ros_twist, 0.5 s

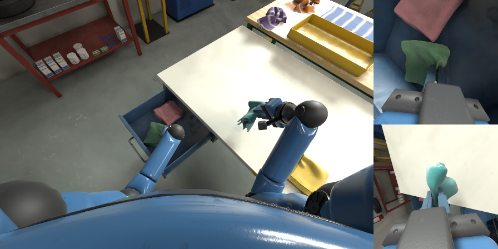R 458 -290 970, 55 20 -81, -60 -59 -54, 16. L 481 110 686, 34 28 -90, -34 -85 -39, 8. Base. Head 0 62. Camera 95 0 1544, 47 0 -88, 0 -100 0

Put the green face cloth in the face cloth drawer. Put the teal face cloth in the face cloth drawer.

right_twist: {linear: {x: 0.000, y: 0.000, z: 0.000}, angular: {x: 0.00, y: 0.00, z: 0.00}}
right_gripper: {position: 0.009}
left_twist: {linear: {x: 0.000, y: 0.000, z: -0.001}, angular: {x: 0.00, y: 0.00, z: 0.00}}
left_gripper: {position: 0.028}
cmd_vel: {linear: {x: 0.000, y: 0.000}, angular: {z: 0.000}}
head: {pan: 0.00, tilt: 0.00}
